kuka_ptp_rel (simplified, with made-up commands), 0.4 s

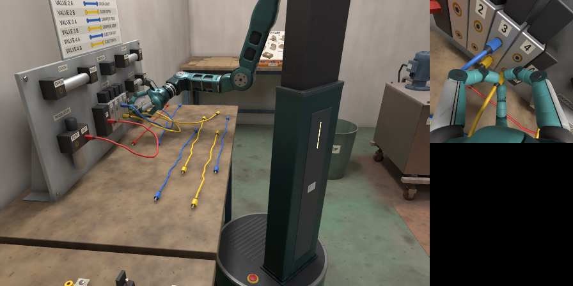R joints -34 10 82 71 -72 27, 407 419 917, 42 80 -43, 88 -48 -4, 14, tips 0 -13 136, 11 7 145, -17 10 138. Torso joints 735. Base. Camera -690 864 1290, 71 -56 -42, -62 -78 -2

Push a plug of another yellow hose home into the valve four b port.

PTP_REL {A1 -0.21, A2 1.24, A3 -1.66, A4 0.08, A5 0.32, A6 -0.30}
GRIP(0.0)
